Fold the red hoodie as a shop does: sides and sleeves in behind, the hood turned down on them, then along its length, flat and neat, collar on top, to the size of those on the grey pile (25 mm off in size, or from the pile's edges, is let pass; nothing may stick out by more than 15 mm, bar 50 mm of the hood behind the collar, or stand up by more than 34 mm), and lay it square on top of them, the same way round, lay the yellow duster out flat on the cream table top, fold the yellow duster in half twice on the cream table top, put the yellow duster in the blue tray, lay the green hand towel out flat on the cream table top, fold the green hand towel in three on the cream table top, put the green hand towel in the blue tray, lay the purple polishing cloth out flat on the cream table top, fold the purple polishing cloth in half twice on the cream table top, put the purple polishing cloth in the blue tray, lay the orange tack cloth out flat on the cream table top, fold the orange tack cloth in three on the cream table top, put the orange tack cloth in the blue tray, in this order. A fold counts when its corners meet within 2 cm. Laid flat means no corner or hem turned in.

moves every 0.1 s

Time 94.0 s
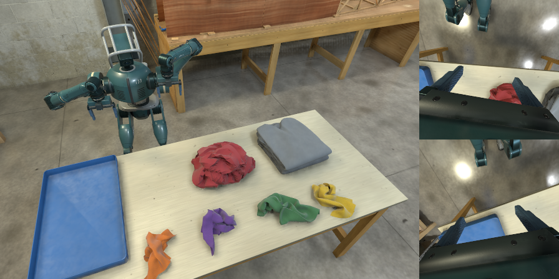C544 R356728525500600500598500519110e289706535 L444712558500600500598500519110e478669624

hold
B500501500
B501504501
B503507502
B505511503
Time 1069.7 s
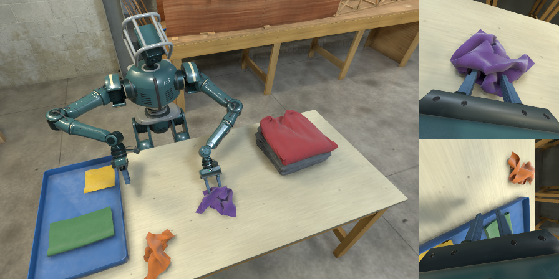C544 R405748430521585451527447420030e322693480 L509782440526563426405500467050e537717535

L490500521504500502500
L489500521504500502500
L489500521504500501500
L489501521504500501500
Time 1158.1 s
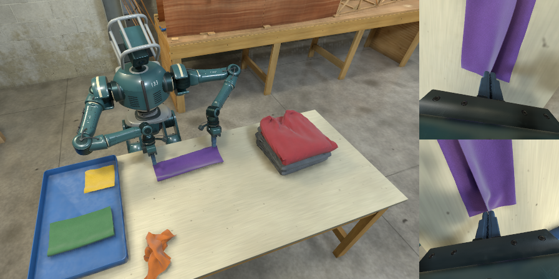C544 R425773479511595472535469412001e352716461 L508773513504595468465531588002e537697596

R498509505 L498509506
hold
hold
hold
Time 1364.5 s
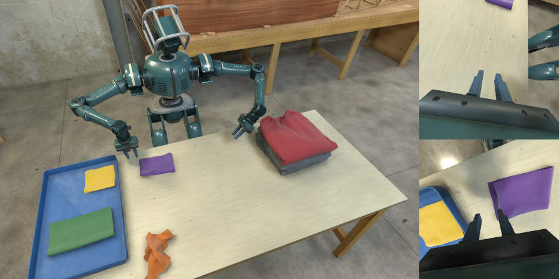C544 R396761482508600502597492522035e328706522 L538760522439577480469500595026e575701605

R501498500500499500500
hold
hold
R500506502501503493490
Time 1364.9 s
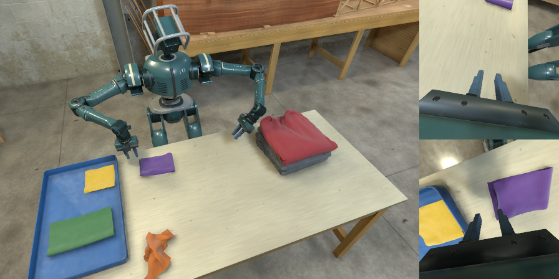C544 R396761482510599502597490522035e328706522 L538761522439577480469500595026e575701605

R501511503502506486500
R501512502501507484500
R502512502501507484500
R501511502501506484500
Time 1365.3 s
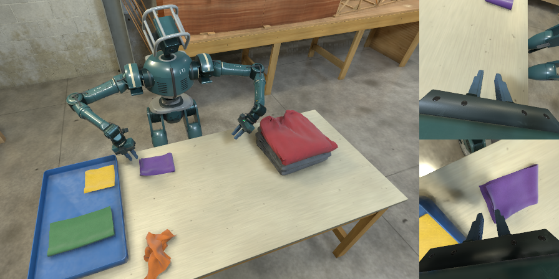C544 R397767483534594502593466512025e323704530 L538760522439577480469500595026e575701605

R500511501501506484500
R501511501502507484500
R501511502502507484500
R501511502501507484500
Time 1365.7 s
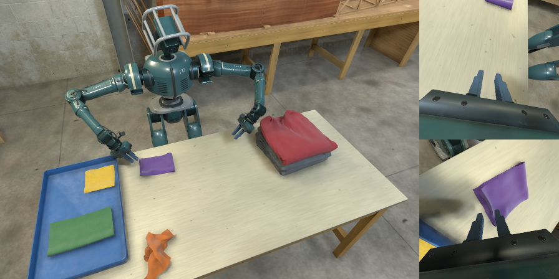C544 R397772484556583500583444501025e319702536 L538761522439577480469500595026e575701605

R501510502501506486500
R500506501501504491500
hold
R500500500
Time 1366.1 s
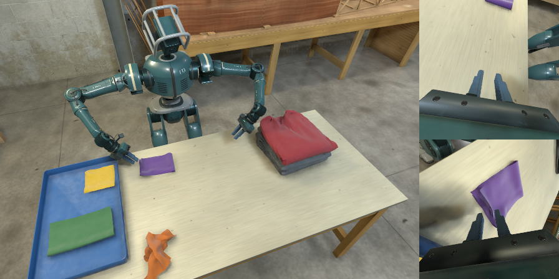C544 R397774484564576498576436497025e318701538 L538761522439577480469500595026e575701605

hold
R501501500
R504504500499498500500
R507507500499495499500
R509508499500495499500
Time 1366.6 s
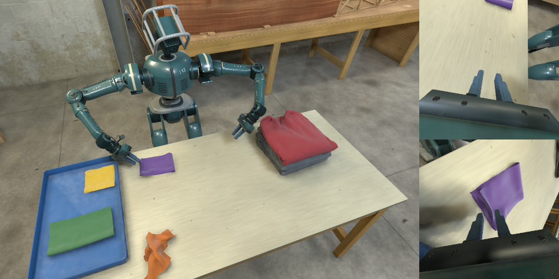C544 R399776484565576500576435501025e319703536 L538760522439577480469500595026e575701605

R509508499500495499500
R509508499500495499500
R509507499500495499500
R509504500500497499500
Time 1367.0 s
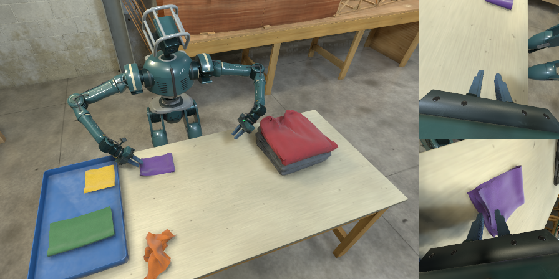C544 R403779484566575505575434506025e321707533 L538761522439577480469500595026e575701605

R510501502
R510500502
R511500501
R511500501
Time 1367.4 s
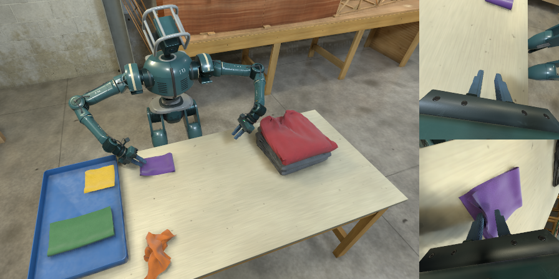C544 R408779485566575505574433506025e323709531 L538760522439577480469500595026e575701605

R509500501
R505500501
hold
hold
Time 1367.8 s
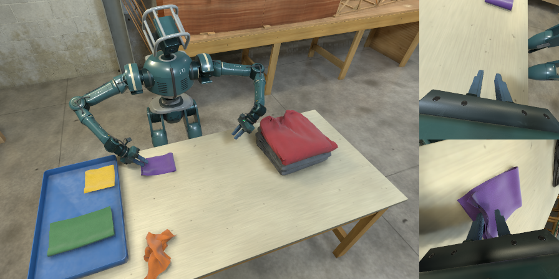C544 R410779485566575505574434506025e323710530 L538760522439577480469500595026e575701605

R501501500500499505500e502497494
R502502501499498510500
R502501500499497512500
R501502501499497512500
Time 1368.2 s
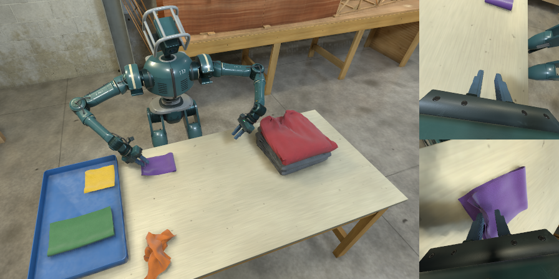C544 R411780485555584506583445510025e325710527 L538760522439577480469500595026e575701606

R501502500499498512500
R501502500499498512500
R500502500498498511500
R500501501498498511500
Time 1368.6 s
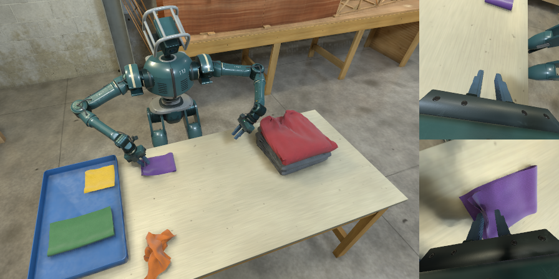C544 R411781485539592505591461513025e329710523 L538760522439577480469500595026e575701606

R500501501499499511500
R501502500499499510500
R501502500499498510500
R500502500498498510500
